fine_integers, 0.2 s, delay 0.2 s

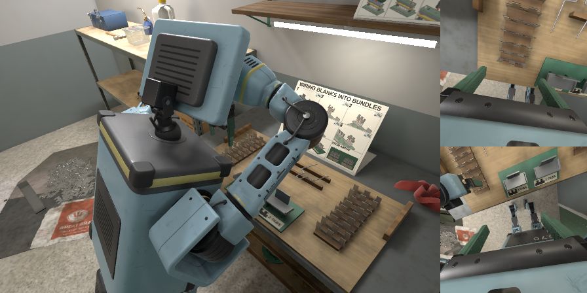R 296 50 345, 0 0 -100, 0 -100 0, 110. L 389 216 164, -1 0 -100, 11 -99 0, 110. Base. Camera -71 -578 800, 39 70 -60, 83 -55 -10
29614,4994,34547,-31408,18,11,11000,38908,21582,16449,31368,1706,-138,11000,0,0,0

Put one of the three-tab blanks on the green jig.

29720,4504,34291,-31408,16,2,11000,38798,21577,16355,31367,1707,-123,11000,0,0,0
